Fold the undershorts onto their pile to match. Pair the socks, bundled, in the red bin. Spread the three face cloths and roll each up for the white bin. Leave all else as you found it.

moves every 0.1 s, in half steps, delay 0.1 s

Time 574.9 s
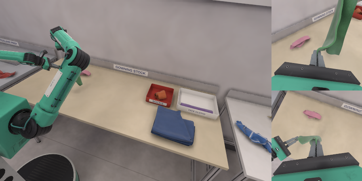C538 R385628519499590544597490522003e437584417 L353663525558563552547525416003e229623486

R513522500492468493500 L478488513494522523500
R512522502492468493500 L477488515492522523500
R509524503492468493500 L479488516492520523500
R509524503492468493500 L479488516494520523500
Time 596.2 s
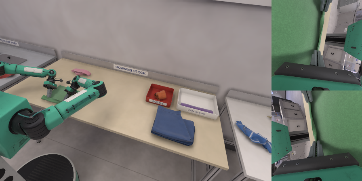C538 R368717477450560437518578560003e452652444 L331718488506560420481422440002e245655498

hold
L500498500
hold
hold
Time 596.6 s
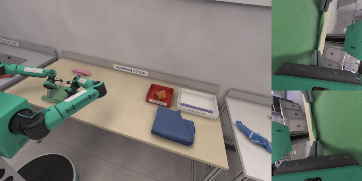C538 R368717476450560438518578560003e452652444 L331718488506560420481422440002e245656498

hold
R500498500 L501500498
R504502508 L504502508
R506504517 L505504517
R505504515 L505504517
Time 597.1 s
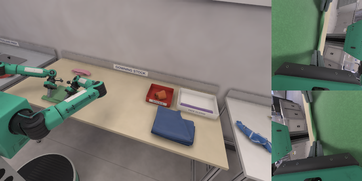C538 R368718477450560438518578560003e452653444 L331718489506560420481422440002e246656498

R503500510500500500514 L503500510500500500516
R501492498 L501490498
R499484491500500500529 L499484491502500501523
R498482489 L496482488
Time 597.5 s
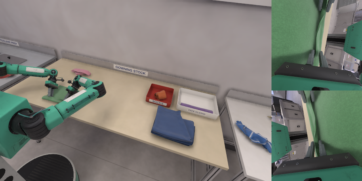C538 R369718480450560438518578560017e451653445 L332718491506560420481422441018e248656498

R497486490505500498500e504482495 L495486490504500500500e494486500
R497492497515500495500e507476494 L499492497515500495500e491478497
R501498503524500492500e507470492 L501498503524500492500
R502504505529500491500 L502504505529500491500
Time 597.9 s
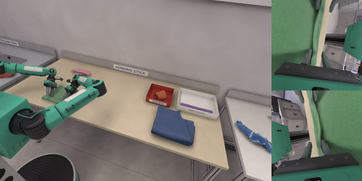C538 R368715479451564441520575564035e452649443 L331716490506564423480425437035e245653498

R503504510531500492503 L504506508529500490503
R504506512531502490500 L504506512531500490500
R504506512529502490500 L504506512531500490500
R505506510529500491500 L504504512529500490500
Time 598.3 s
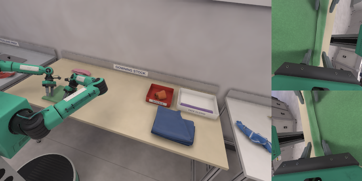C538 R369717481456580459525555579038e455642440 L332717492512580441475445421038e240648496

R504504512529500491500 L504504512527500491500
R504504512529500491500 L506506513527500491500
R504504512527500491500 L506506513527500491500
R506506513526500493500 L503504514529498491500e489482494
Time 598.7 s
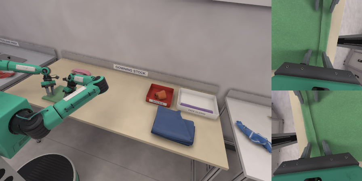C538 R370718484461588474527538588038e456638438 L333719495517588456471461412038e237646495

R505502515526500493500 L503500514528498493500
R504492512526500493500e496468494 L504490512526500493500
R504478512524500492504 L505480510524500492504
R503466510524500492500 L504468512522500491500
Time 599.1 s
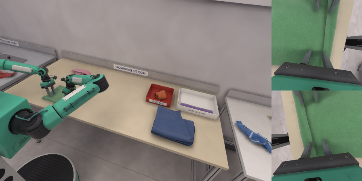C538 R371718487466594491529519594038e457633436 L334719498522594474470481406038e234642493

R505460510524502494503 L505462510522500493500
R505464510522500493500 L503462510522500493500
R502472505520500492510 L503470503522500493512
R494482487515500495500 L496482488517500495500
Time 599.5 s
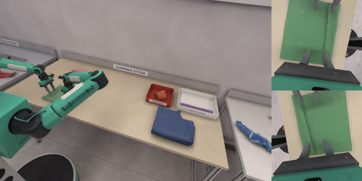C538 R372711490471595508530501595044e457624433 L335712501528596490470499405042e230637491

R489490466510500497510 L489492466510500497510
R484496441507500498500 L482496444507500498500e479488488
R479498430507500498500 L478498432505500498500e478486485
R486498450 L485498449503500499500e486494491
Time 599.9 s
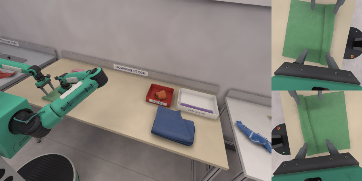C538 R370709483474595516530492595064e457619430 L333709495530595499470508405064e226634489

hold
R501500498 L501500498
hold
hold
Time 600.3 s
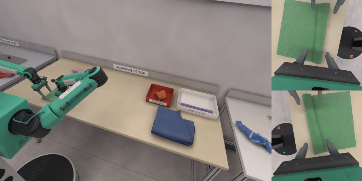C538 R368709477474595518530490595064e457617429 L331709489531595500470510405064e224633487

hold
R500498496
R499498497
hold
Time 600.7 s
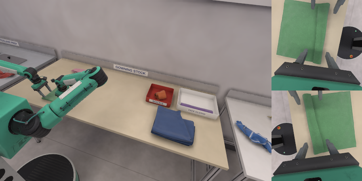C538 R368708477474595518530491595064e457617429 L331709489531595500470509405064e224633487

hold
hold
R497524486510500495467 L494524483510500497470
R494548476519500494500 L490548471519500494469
R492548480514500497500e483506522 L493550474
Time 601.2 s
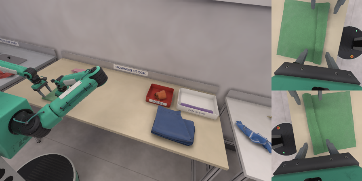C538 R368710476476595520530488595063e456616430 L331711488531595502470512405054e224634487

R497538490 L498538489
R501528498 L503528499
R502520501500500500495 L502518501500500500495
L500506500
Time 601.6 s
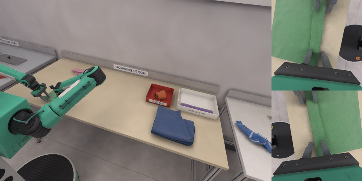C538 R367719474477594526529482594031e454619433 L330720485533594507470518406033e224638488

R500500500503500499495 L500500500503500499495
R501498503504500500500 L501498503
R502498505504500500494 L503498503502500501494
R502498505497500501500 L502498505497500501500
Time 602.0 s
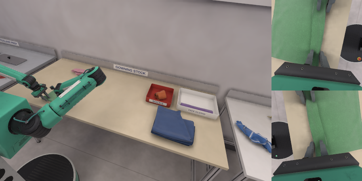C538 R367720475477594527529480594021e454620434 L330721485534594508470519407023e224639488

R503496503489500502495 L503496503490500503494
R503496503486500503500 L500496504486500503500
R501494503485500505497e498498499 L502496505486500503497
R501496503488500504500 L501496503490500505500
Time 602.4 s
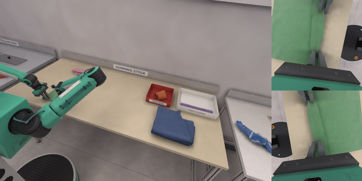C538 R367720476476595522529486595010e454620434 L330721486532595503470513406011e225639489

R501496503490500503497 L502496501492500504497e511494504
R500498500492500504500 L502496501493500502500
R500498500492500504500 L502498501493500502500
R500498500492500504500 L500498500492500504500
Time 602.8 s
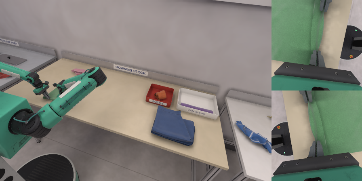C538 R368719477473595514530494595003e455620433 L331720487530595496469506405004e226638489

R500498500493500502500 L500498500492500504500
R501498498496500500500 L501498498496500500490
hold
hold
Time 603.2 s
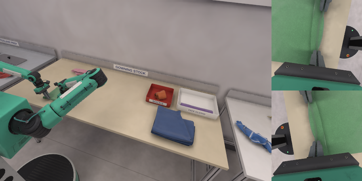C538 R368719477472595509530499595003e455622433 L331720488528596492469501405004e227638490

hold
hold
R500500500 L500500500
R502502501
hold
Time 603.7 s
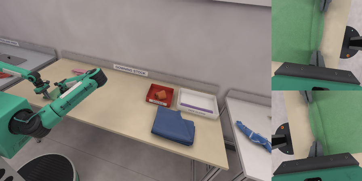C538 R368719477472595509530499595003e455622433 L331720488529595492469501405004e227638490

hold
hold
R501490503489500502500 L502492501490500505500
R502482505478500507500 L503484503478500509500
R502482507473500509500 L504482506473500509500
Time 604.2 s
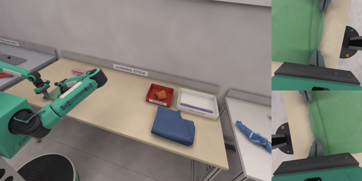C538 R368719478471596507530502595003e456623434 L331720488528596489469498405004e227638490

R502486505473500509500 L504484508474500507500
R504488508471500509500 L502488507471500509500
R504490508469500510500 L502490507469500510500
R503492510469500510500 L504492508468500512500
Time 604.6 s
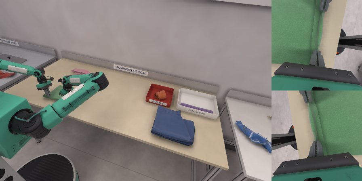C538 R369716479465593488529523593003e457630435 L331717490521593470470477407004e231640492

R505492510469498510500 L505494510466500511500
R505492510468498512500e483536523 L505492510466500511500e540520519
R502494511466500511500 L504492512467500509500e541518515
R502498511469500510500 L504496512469500510500
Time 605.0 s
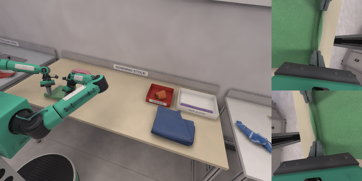C538 R370714482458584466526547585003e456637439 L332715493515584448473453416003e238644495

R504500512471500509500 L504500512471500510500
R506504513471500509500 L504504512471500510500
R505508515471500509500 L506508513471500509500
R503514514471500510500 L506514513471500509500
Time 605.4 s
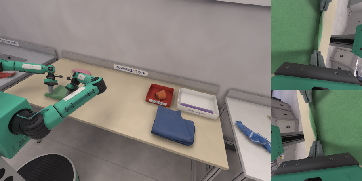C538 R370715485453572449522566572003e451645444 L333715496509572431478434428003e246649498

R504514512471500509500 L504514512473500509500
R504510508483500505500 L502508507483500506500
hold
R500498496500500500500
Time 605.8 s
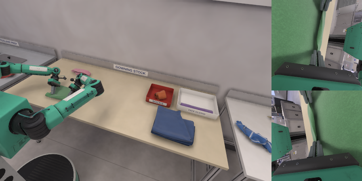C538 R371718488449558437518579558003e446653448 L334718499505559419482421442003e254656499

hold
hold
R501492503 L501492503
R502482505 L501484503
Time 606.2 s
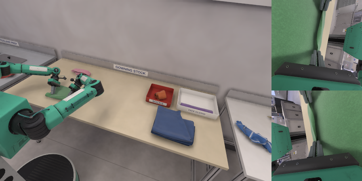C538 R371717488449558437518579559003e446653448 L334718499506559419482421441003e254656499

R502478507 L500480504
R502480507 L501480503
L501486503
R500494500
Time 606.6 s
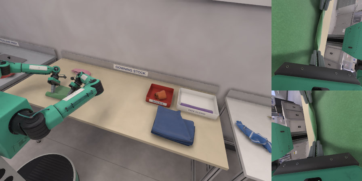C538 R372714490449558437518579559003e446652448 L334715500506559419482421441003e254655499

hold
hold
hold
R502504501e488498508 L500504500
R503508503e488504508 L501508503
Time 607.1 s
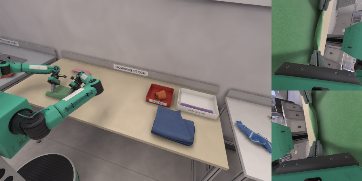C538 R372713490449558437518579558003e446652448 L335714500506559419482421441003e254654499

R502510505 L502512505
R502512505 L502512505
R502512507 L503512503
R502510505 L503510503
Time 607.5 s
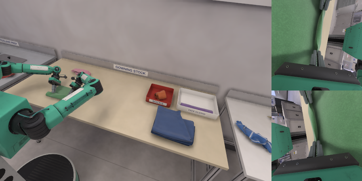C538 R372716492449558437518579558003e444653449 L335717501505559419482421441003e256656500

R501506503
L500500500
hold
hold
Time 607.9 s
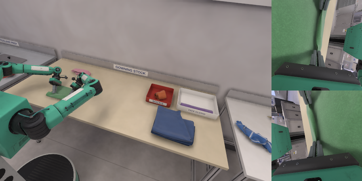C538 R373718493449558437518579559003e443654450 L335718502505559419482421441003e257657500

hold
R499500491 L496500492
R497500486 L496500488
R494500481 L495500485
R494500483 L495500485
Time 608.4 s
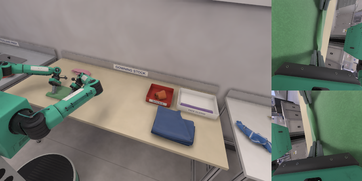C538 R372718491449558437518579559003e444654449 L335719501506559419482421441003e256657500

R498500489
L500498496
R501498498
hold
hold
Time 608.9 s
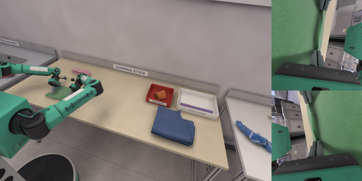C538 R372718489449558437518579558003e445654449 L334719500506559419482421441003e254657499

hold
R498490489498500499516
R494480481498500499535
R494476483500500500500
R496480488500500500533
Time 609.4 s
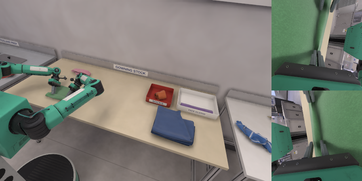C538 R371716487449558437518579558036e446652448 L334719500505559419482421441003e254657500

R498484493
R501488498502500501504
R504492508509500499500
R505496515515500495503
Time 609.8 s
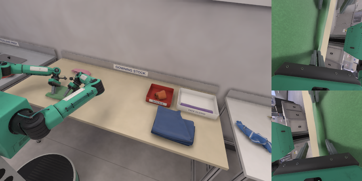C538 R371713487449559437518579559061e448651447 L334719500505559419482421441003e254657500

R508498520517500494500
R507498522519500494500e495482502
R506494519522500493500e499474497 Le511498500
R504492512526500493500e505468493
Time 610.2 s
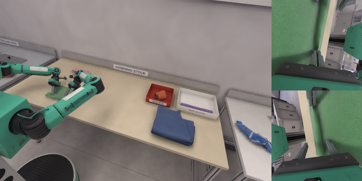C538 R372713491452569446522569569064e448647447 L334719500505559419482421441003e254657499

R504488508529500491500e511468487
R502486505529500491500
R502484507527500491500
R502486507527500491500
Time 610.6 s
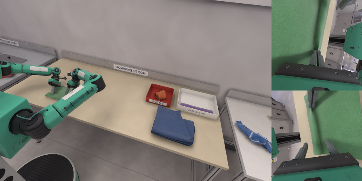C538 R373710493457581461525553581064e450640444 L334719499505559419482421441003e255656500

R502490505527500491500
R503494503527500491497
R506494502527500491497
R506496502526500488500
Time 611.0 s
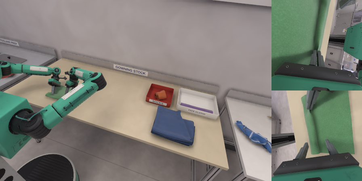C538 R374709495463590478528534590061e453633440 L334719500505559419482421441003e255656500

R506496502526500488500
R504496500528500489500e500466487
R504494500528500489500
R504494500526500488500
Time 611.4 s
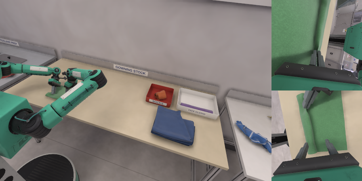C538 R375708496471596496530513594061e454626436 L334719500505559419482421441003e255656500

R504498500525500490500
R503498497525498490500
R498500482523500489500
R490502462521500491500
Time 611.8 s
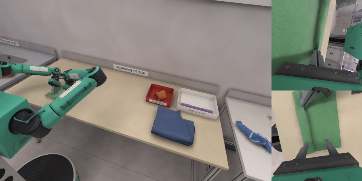C538 R376708495478597514530493595061e454619433 L335719500505559419482421441003e255656500

R486506439519500490500e485458488
R483506430516502491500e483456489
R488502451
R494500481503500499500
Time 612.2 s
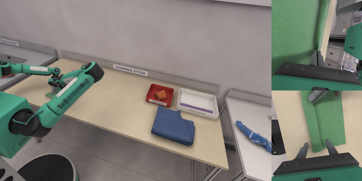C538 R373709483485595527529479593061e452610430 L334719499505559419482421441003e255656500

L501500498
R501500498
hold
L500496496500500500516
